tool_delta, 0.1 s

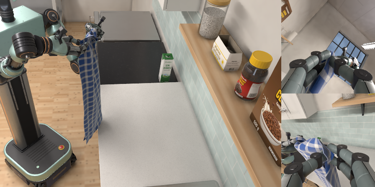R -172 628 931, 71 34 61, 59 19 -79, 0, tips 0 -8 146, 12 6 148, -12 5 147. L -147 663 1105, 14 -50 -85, -84 -52 16, 0, tips 0 8 146, 12 -3 148, -12 -4 146. Camera 2194, 6 68 73, 100 -9 0

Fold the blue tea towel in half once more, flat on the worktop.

R499496498500500500500t500519490i500484493m500485493 L490519494497498499500t500482491i500516492m500511494
